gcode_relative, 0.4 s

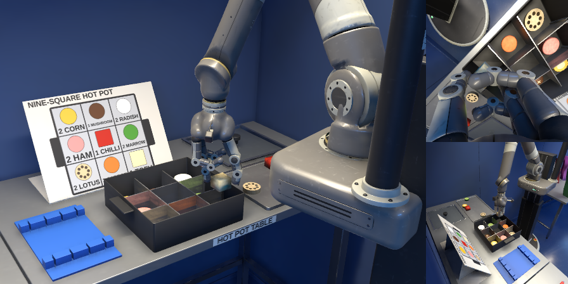R 467 -29 138, 2 1 -100, 84 54 2, 53, tips 0 -69 182, 30 -26 118, 0 8 189, -30 -26 118. Base. Camera -329 878 725, 61 -70 -38, -75 -67 3

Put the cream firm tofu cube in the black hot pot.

G91 G1 X2.2 Y0.1 Z-47.0 A0.7 B-1.0 C0.4 S50.5
